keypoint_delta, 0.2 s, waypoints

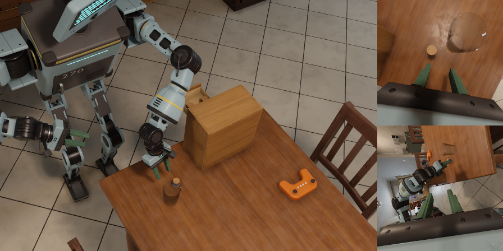R -268 1392 984, 88 44 16, -39 88 -26, 35. L 30 1592 983, 26 94 -22, -72 4 -70, 45. Camera 1665, 7 79 61, 100 -8 0

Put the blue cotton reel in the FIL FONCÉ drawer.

R500500500 L514498507501499496505498491
